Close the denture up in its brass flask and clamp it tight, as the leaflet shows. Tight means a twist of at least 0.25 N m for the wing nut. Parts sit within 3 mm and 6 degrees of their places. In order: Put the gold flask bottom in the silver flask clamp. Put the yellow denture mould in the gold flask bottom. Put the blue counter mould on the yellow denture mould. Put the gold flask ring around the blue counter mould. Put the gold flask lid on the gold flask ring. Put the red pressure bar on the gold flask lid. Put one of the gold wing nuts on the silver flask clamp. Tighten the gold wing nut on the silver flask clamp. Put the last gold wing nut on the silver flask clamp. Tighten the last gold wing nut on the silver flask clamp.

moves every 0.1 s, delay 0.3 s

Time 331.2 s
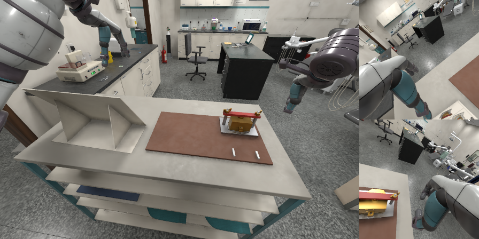C539 R613577363500600500561500579019t525531633i525585635m509554592e658511243 L438540405500600500471500404119t521514652i530370654m506370654e369558316

hold
hold
hold
hold
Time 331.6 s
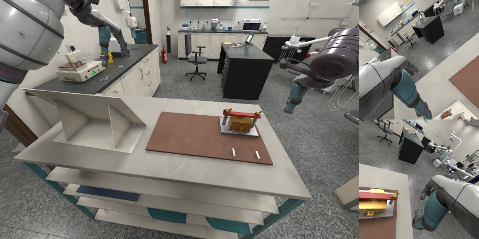C539 R613577363500600500561500579019t525531633i525585635m509554592e657511243 L438540405500600500471500404119t521514652i530370654m506370654e369558316

hold
hold
hold
hold
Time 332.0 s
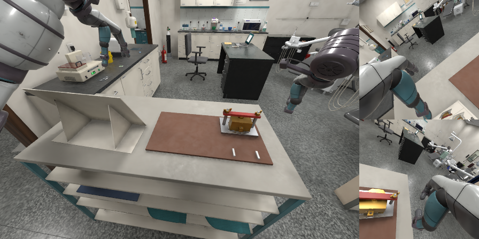C539 R613577363500600500561500579019t525531633i525585635m509554592e657511243 L438540405500600500471500404119t521514652i530370654m506370654e369558316

done
